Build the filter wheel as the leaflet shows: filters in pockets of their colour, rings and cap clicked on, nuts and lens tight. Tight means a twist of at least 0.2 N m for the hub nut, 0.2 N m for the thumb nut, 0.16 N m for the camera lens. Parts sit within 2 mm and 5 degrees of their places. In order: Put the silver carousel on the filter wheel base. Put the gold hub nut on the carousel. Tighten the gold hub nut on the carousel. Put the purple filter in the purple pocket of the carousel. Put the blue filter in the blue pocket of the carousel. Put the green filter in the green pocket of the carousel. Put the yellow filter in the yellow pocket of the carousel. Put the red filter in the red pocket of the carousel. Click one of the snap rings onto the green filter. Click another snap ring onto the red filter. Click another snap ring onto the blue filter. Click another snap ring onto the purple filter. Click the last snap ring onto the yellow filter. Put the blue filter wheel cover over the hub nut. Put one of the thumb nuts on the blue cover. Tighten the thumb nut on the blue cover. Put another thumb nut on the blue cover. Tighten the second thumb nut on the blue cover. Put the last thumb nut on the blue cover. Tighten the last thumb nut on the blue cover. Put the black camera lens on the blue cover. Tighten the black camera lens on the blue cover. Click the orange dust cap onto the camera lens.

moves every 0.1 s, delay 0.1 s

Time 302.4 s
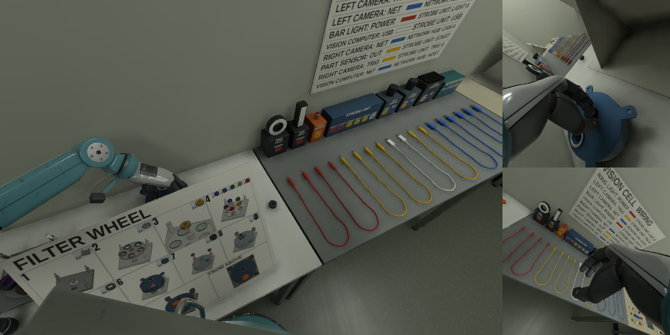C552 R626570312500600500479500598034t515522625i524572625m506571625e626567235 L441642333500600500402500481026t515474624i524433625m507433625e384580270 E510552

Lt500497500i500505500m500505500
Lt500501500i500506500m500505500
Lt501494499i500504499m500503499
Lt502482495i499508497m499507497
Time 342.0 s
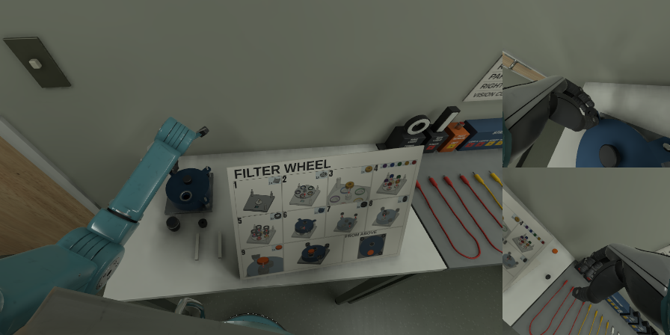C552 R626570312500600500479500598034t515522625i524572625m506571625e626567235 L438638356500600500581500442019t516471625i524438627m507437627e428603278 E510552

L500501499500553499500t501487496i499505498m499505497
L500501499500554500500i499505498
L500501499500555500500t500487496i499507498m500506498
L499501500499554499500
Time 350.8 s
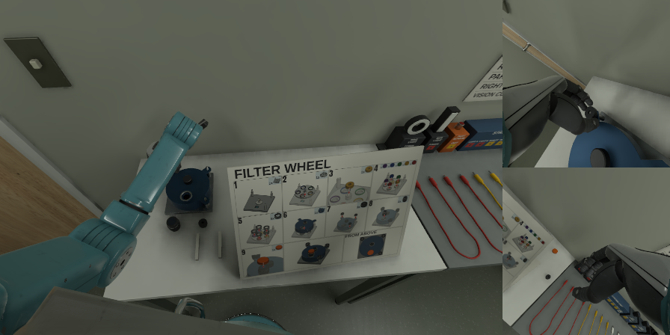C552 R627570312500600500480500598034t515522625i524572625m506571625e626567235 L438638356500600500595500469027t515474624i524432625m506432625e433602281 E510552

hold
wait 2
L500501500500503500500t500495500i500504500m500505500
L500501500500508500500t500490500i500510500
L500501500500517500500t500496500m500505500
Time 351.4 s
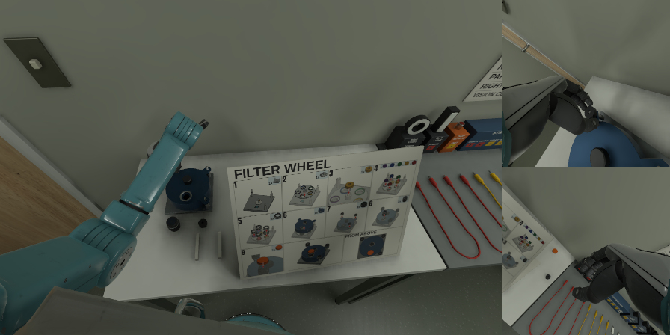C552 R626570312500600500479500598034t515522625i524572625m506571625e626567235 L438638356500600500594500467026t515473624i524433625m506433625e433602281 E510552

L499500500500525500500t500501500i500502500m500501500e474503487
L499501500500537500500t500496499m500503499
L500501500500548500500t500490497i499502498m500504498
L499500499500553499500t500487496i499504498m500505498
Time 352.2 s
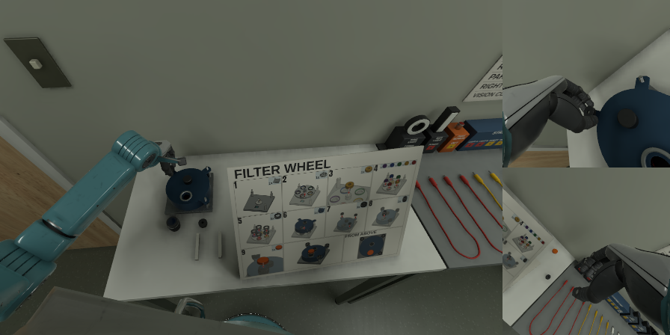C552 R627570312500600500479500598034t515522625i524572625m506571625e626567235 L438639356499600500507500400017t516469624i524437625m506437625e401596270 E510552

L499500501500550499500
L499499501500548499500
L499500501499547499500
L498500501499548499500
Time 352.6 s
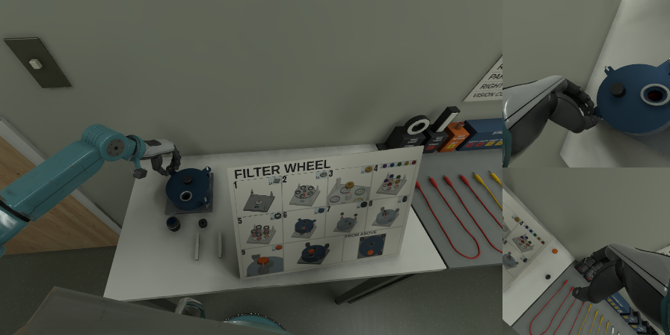C552 R626570312500600500479500598034t515522625i524572625m506571625e626567235 L438639356499600500438499422017t516469624i524437625m506437625e390584274 E510552

L499499501500551499500
L500500501500554499500
L500500500500554500500
L501499500500542500500
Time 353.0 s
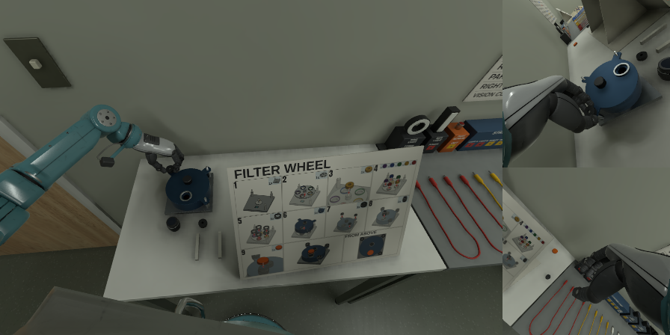C552 R626570312500600500480500598034t515522625i524572625m506571625e626567235 L438639356500600500401500484017t517469624i524437626m506437625e398580288 E510552

L501499500500521500500
hold
L500499500500501501500
hold
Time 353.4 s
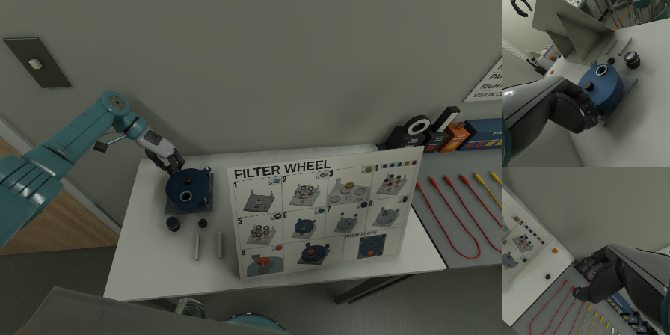C552 R627570312500600500479500598034t515522625i524572625m506571625e626567235 L438639356501600500403501522017t516469624i524437626m506437625e407577297 E510552

hold
L500499500500498500500t499495499i500503499m500502499
L500499500500495500500t499500500i499500500m500500501
L500499500500488500500t500501500i500499500m500499500
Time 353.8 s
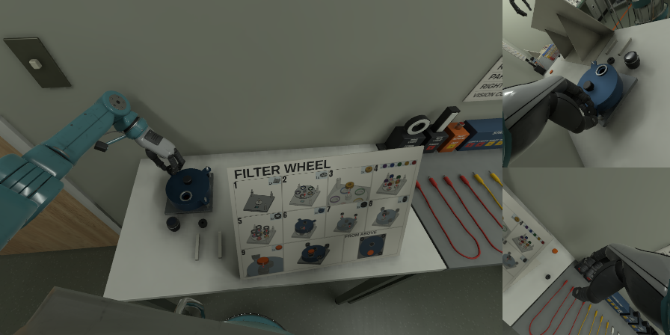C552 R627570312500600500479500598034t515522625i524572625m506571625e626567235 L438639356500600500402500522017t516470624i524437626m506437625e407577297 E510552

L500499500500479500500t500501500i500498500m500498500
L499500500500465500500t500502500i500497500m500498499
L499501500500452501500i500497500m500497500
L500501499500447500500t501502500m500498500
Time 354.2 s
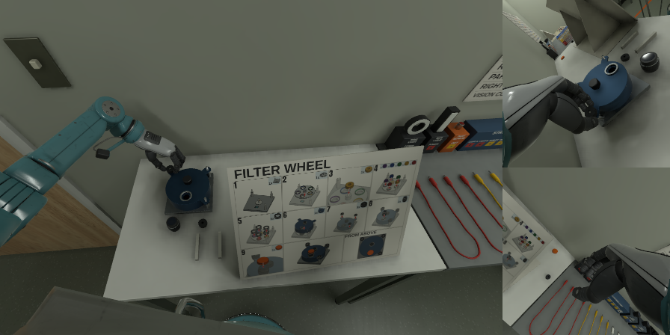C552 R626570312500600500479500598034t515522625i524572625m506571625e626567235 L438639356500600500400500490022t515472624i524435626m506435625e399580289 E510552

L501500499501448499500t501500500e481511464
L501500499501449499500e493517470
L501500500500451500500t499500500i500498500m500499500
L501500500500450500500t499501500i500499500
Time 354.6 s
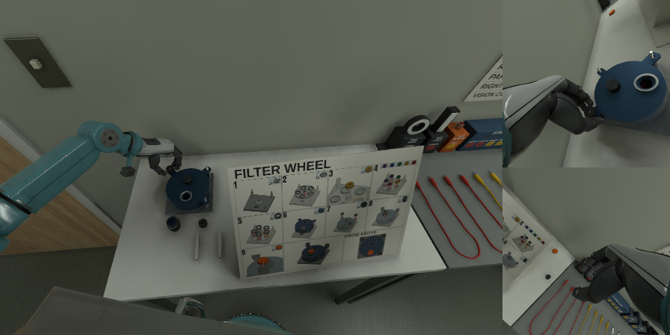C552 R627570312500600500479500598034t515522625i524572625m506571625e626567235 L438639356500600499435499424025t516473624i524433626m506433625e391585274 E510552

L500500500501447500500e528531487
L500500500501445500500
L500501500500444501500t500501500
L500501501500444501500
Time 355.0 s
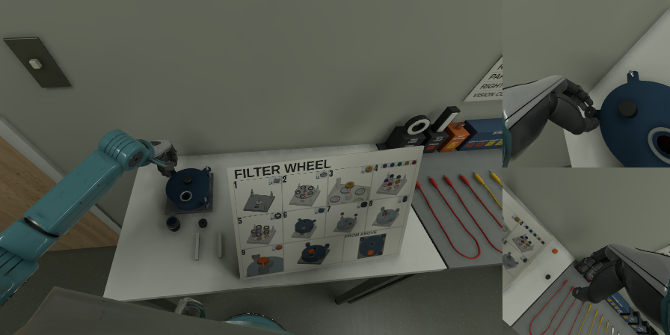C552 R627570312500600500480500598034t515522625i524572625m506571625e626567235 L438638356501600500506500400026t515473624i524432626m506432625e401597269 E510552

L501501500499444501500
L501500500499444501500e555506525
L501500500499444501500
L502500499499459502500
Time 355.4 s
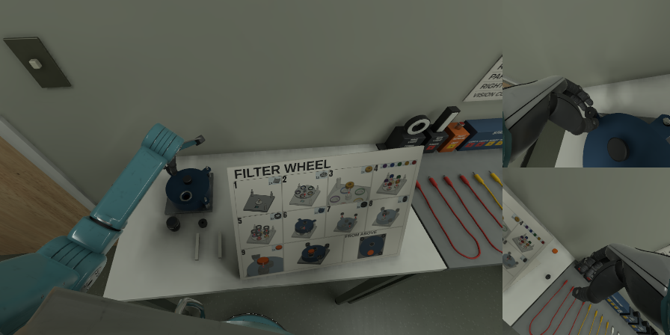C552 R626570312500600500480500598034t515522625i524572625m506571625e626567235 L438638356502600501577499436027t515474624i524432626m506432625e423604275 E510552

L503500499499481502500
hold
hold
L500501499499501500500i500502500
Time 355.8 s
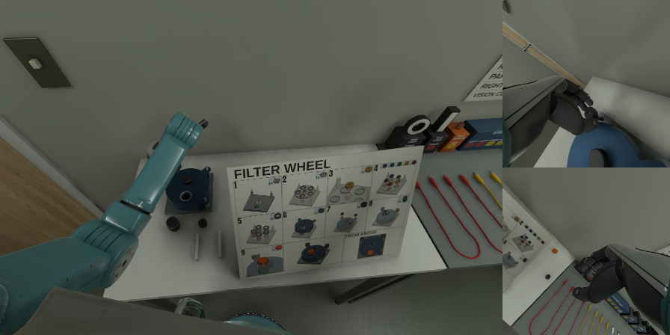C552 R626570312500600500480500598034t515522625i524572625m506571625e626567235 L438638356500600501595500469027t515474624i524432626m506432625e434602281 E510552

L500501499499504500500t500494500i500506500m500505500
L500500500500509500500t500490500i500506500
L500500500500517500500i500506499m500505500
L500501500500525500500t500501500i500502499
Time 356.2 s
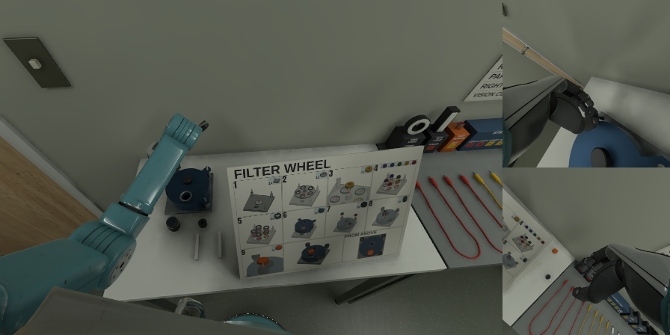C552 R626570312500600500479500598034t515522625i524572625m506571625e626567235 L438638356500600500593500463020t515471624i524436626m506436625e432603280 E510552

L499501500500537500500t500497499i499504499m500502499e462501482
L499501500500548499500t500492497i499506499m500504498
L499501499499553499500t501487496i499506498m500504498
L499500499500554499500
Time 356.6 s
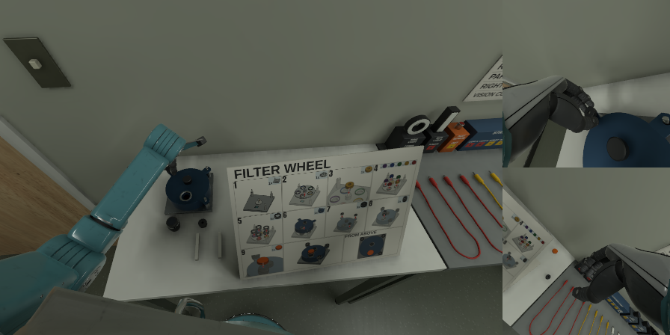C552 R626570312500600500479500598034t515522625i524572625m506571625e626567235 L438639356500600500562500422018t516471625i524438626m506437625e418603273 E510552

L500500500500554499500t500488497i499507498m500505499
L500500500500554499500
L499500500500553499500m500505498
L499500500500551499500
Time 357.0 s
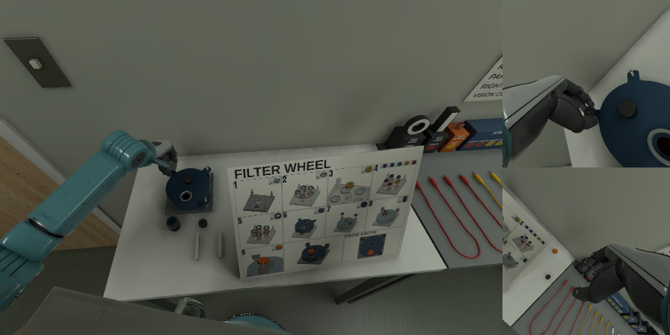C552 R627570312500600500479500598034t515522625i524572625m506571625e626567235 L438639356499600500487500401017t516469624i524438625m506437625e398594269 E510552

L499500500499549499500
L499500500499548499500
L499500501500549499500
L499500501500551499500
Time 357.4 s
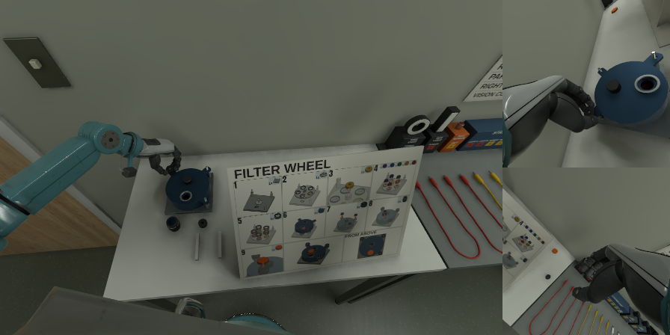C552 R626570312500600500479500598034t515522625i524572625m506571625e626567235 L438639356499600500424499435017t516469624i525438626m506437625e391583277 E510552

L500500500499553500500
L500500500499554500500
L500499500500541500500
L500499500500519500500
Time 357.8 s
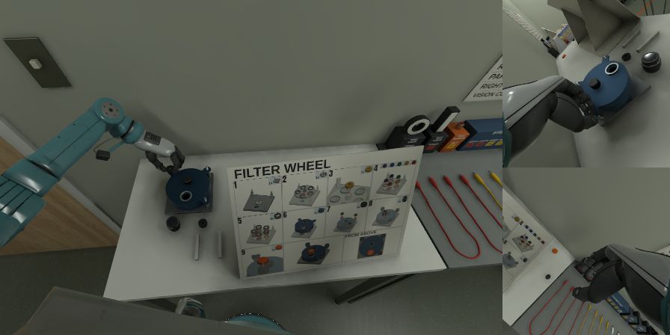C552 R626570312500600500480500598034t515522625i524572625m506571625e626567235 L438639356500600500400500506017t516469624i524438626m506437625e403579293 E510552

L500499500500505500500
hold
hold
Lt500489497
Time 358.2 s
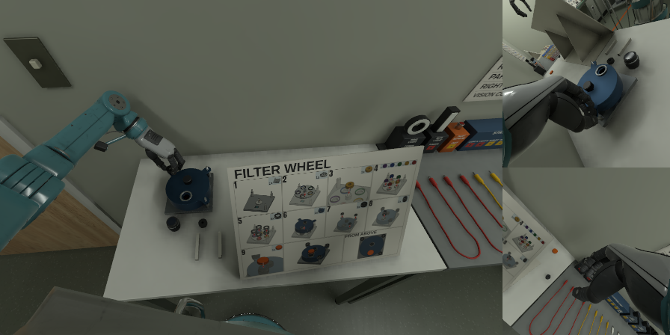C552 R627570312500600500479500598034t515522625i524572625m506571625e626567235 L438639356500600500403500523017t516469624i525438626m506437625e407578297 E510552

L500499500500498500500t500495498i499503499m500502499
L500499500500495500500t500501500i500499500m500499500
L500499500500488500500
L500500500500479500500t500501500i500498500m500498500
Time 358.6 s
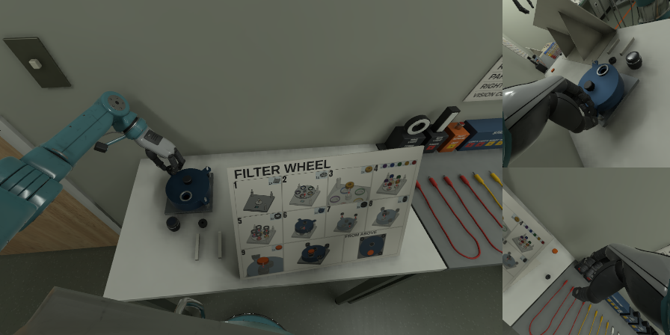C552 R626570312500600500479500598034t515522625i524572625m506571625e626567235 L438638356500600500402500518019t515471624i525437626m506436625e406578296 E510552

L499501500500465501500t500502500i500498500m500498500
L499501500500452501500t500503500i500497500m500497500e465507462
L500501499500448500500t501503500i500496500m500497500e469507461
L501500499501449499500m500499500e484514463
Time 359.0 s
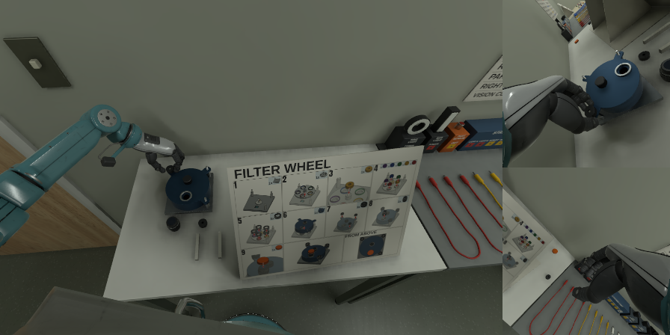C552 R626570312500600500479500598034t515522625i524572625m506571625e626567235 L438638356499600499408498462024t515473624i525434626m506433625e396581285 E510552

L500500499501451499500i500497500
L501501499501452500500i500498500e503519476
L501501500500450500500t499500500i499500500
L501500501500447500500m500499500
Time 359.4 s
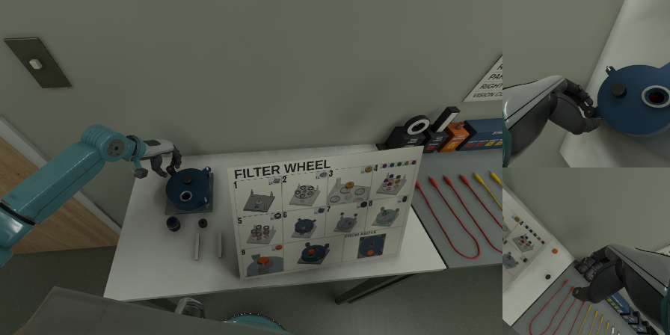C552 R627570312500600500479500598034t515522625i524572625m506571625e626567235 L438639355500600499456499410028t516475624i525431626m506433625e392587272 E510552

L500499501501445500500
L500500500501444501500
L500501500500444501500
L501501500499444501500
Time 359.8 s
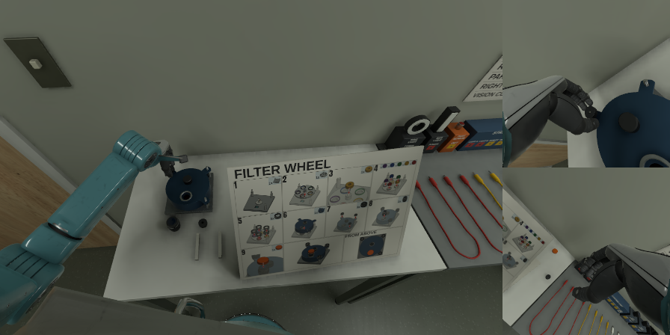C552 R626570312500600500479500598034t515522625i524572625m506571625e626567235 L438638356501600500534500406028t515475624i524432626m506432625e406600269 E510552

L501500500499444501500
L502500500499445501500
L503500499499457501500
L503500499499479501500
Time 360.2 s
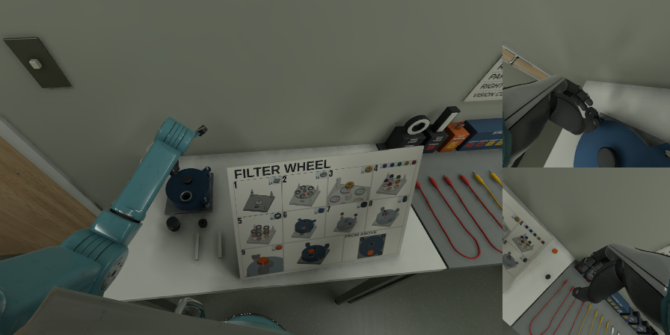C552 R626570312500600500480500598034t515522625i524572625m506571625e626567235 L438638356501600501591499459028t515475624i524432626m506432625e430604277 E510552

L501500499499494501500
hold
hold
L501501500500505500500t500494500i500506500m500505500
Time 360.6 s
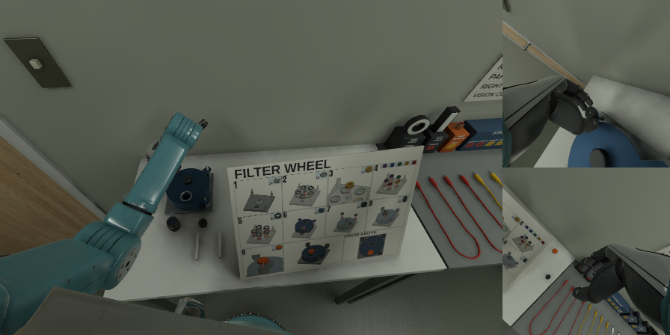C552 R627570312500600500480500598034t515522625i524572625m506571625e626567235 L438638356500600500595500469028t515475624i524432626m506432625e435603280 E510552

L500501500500509500500t500490500m500510500
L499500500500516500500t500495500i500506500m500507500e482502493
L500500500500525500500t500501500i500507500m500502500
L500501500500538500500t500495498i500503499m500501499
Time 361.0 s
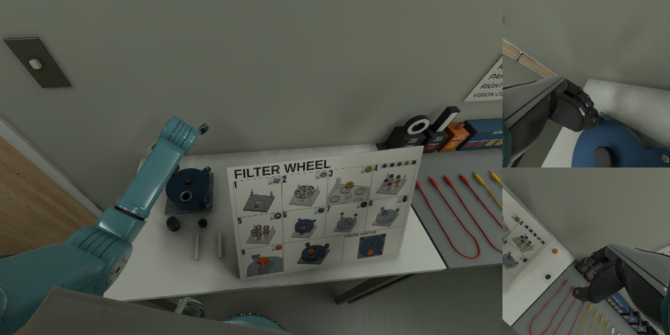C552 R626570312500600500479500598034t515522625i524572625m506571625e626567235 L438638356500600500588500453020t515471625i524436626m506437626e431603279 E510552

L500501500499548500500t500489497i499504498m500503498
L500500500499553500500t501485496i499505498m500505498
L500500500500554499500i499506498e446484485
L499500500500554499500i499507498m500505498
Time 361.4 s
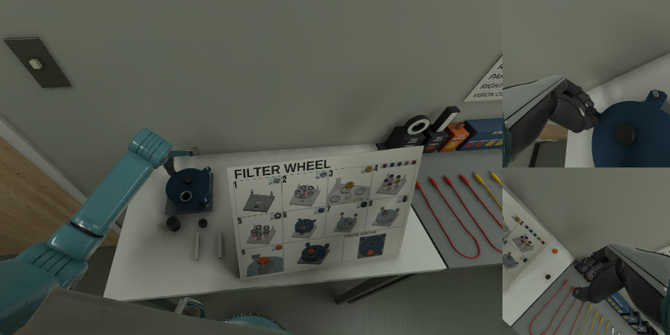C552 R626570312500600500479500598034t515522625i524572625m506571625e626567235 L438639356499600499536500407018t516470624i524437626m506437625e414603271 E510552

L499500500500553499500
L500500500500552498500t500488497
L500500500500551498500
L499500500500550499500
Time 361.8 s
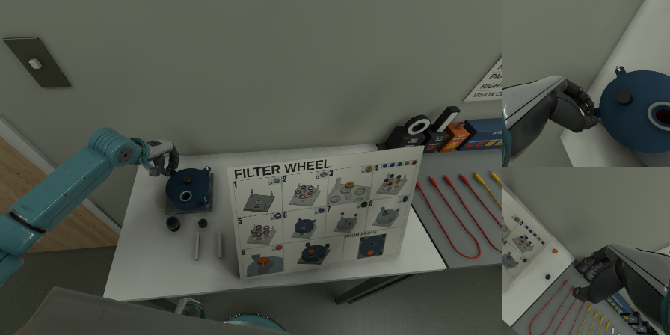C552 R626570312500600500479500598034t515522625i524572625m506571625e626567235 L438639356499600500460500408017t516469624i524437626m506437625e395591270 E510552

L499500501499548500500
L499500501499548500500
L499500500499551499500
L500500500500554499500
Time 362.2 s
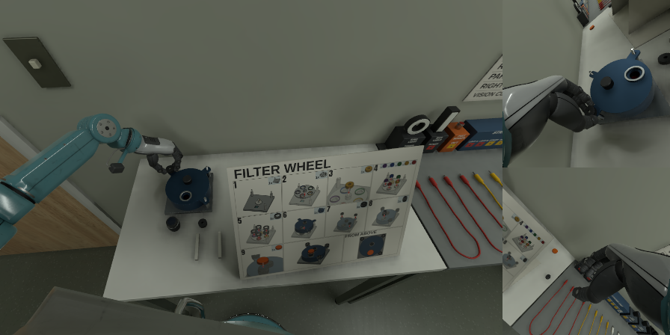C552 R626570312500600500480500598034t515522625i524572625m506571625e626567235 L437638356499600500409499457017t517469624i524436626m506437625e392583280 E510552

L501500499500555499500t498489497
L500499499500541500500
L500499499500519500500
hold
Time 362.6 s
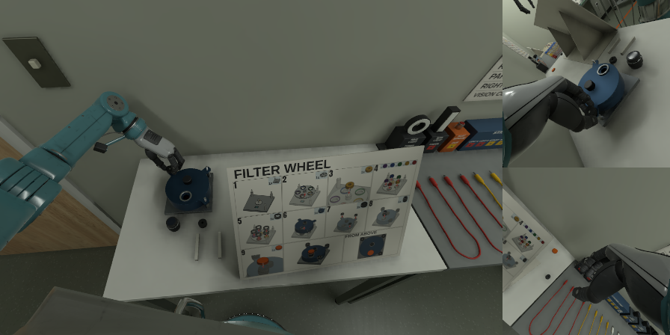C552 R626570312500600500480500598034t515522625i524572625m506571625e626567235 L438638356501600500402501522017t515469624i524437626m506437625e406578295 E510552

hold
Lt501489497
L500499500500498501500t501495499i499503499m500503499
L500499500500495501500t501500500i500499500m500499500
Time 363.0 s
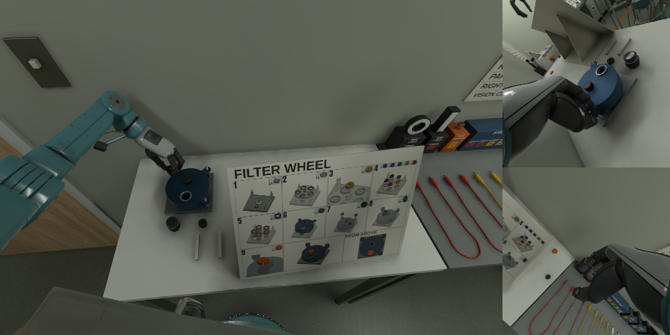C552 R626570312500600500479500598034t515522625i524572625m506571625e626567235 L438638356501600500403501523017t514469624i524437626m506437625e407578297 E510552

L500500500500488500500t500501500
L500500500500479500500t500501500i500498500m500498500
L499500500500464500500t500502500i500498500m500498500
L499500500500452500500t501503500i500496500m500497500
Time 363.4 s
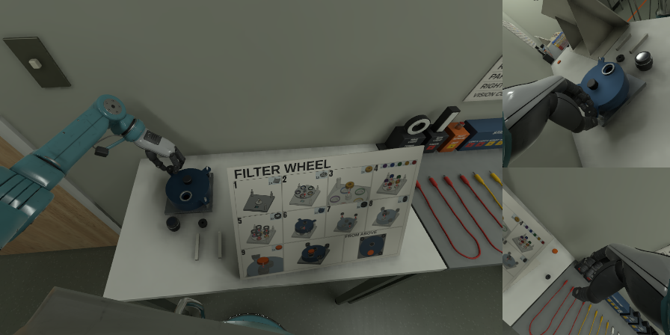C552 R626570312500600500479500598034t515522625i524572625m506571625e626567235 L438638356500600500400500499022t514471625i524435626m507435626e403580293 E510552

L500500499500448500500t501503500i500496500
L501500499501448500500e484514463
L502500500501448500500i500498500e505530464
L501500500501447500500e519536469
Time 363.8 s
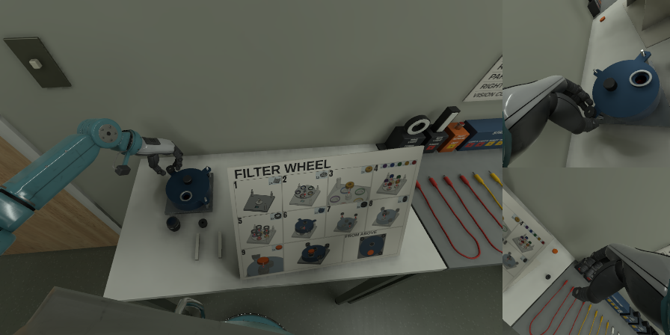C552 R627570312500600500479500598034t515522625i524572625m506571625e626567235 L438639356499600499428499431028t515474625i524431626m507432626e392585277 E510552

L499500500501445500500i500501500
L499500501501445500500
L500500501501445501500
L500500501500445501500
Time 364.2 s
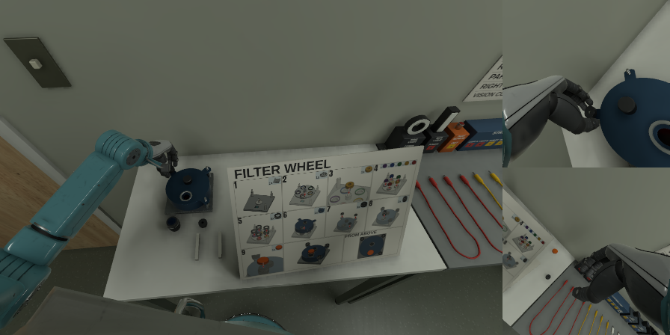C552 R626570312500600500479500598034t515522625i524572625m506571625e626567235 L438639356501600500499500400027t515474625i524432626m507432626e402598267 E510552

L501500500500445501500
L501500500500448501500
L501500500500466502500
L501500500
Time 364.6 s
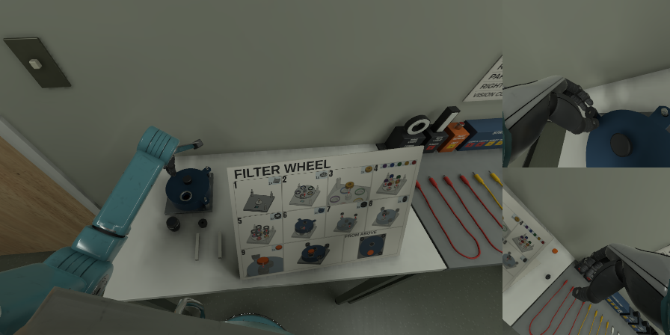C552 R626570312500600500480500598034t515522625i524572625m506571625e626567235 L438638356501600501568500426027t515474625i524432626m507432626e424606270 E510552

L500500499499497501500
hold
hold
L501500501500503500500t500497500i500503500m500503500
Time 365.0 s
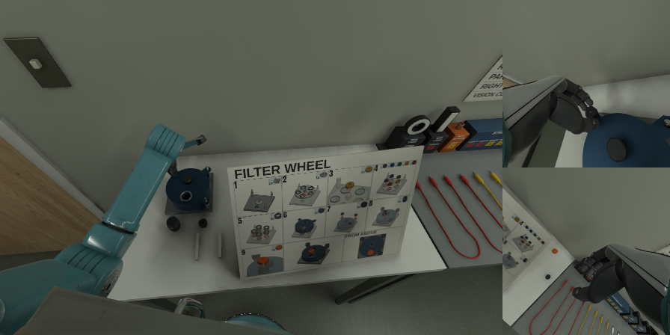C552 R627570312500600500480500598034t515522625i524572625m506571625e626567235 L438638356500600500572500431027t515474625i524432626m507432626e428606272 E510552

L501500501500506500500t500494500i500506500m500506500
L500500500500511500500i500506500
L500501500500517500500t500494500i500506500m500506500
L500501500500523500500t500496499i499502499m500502499
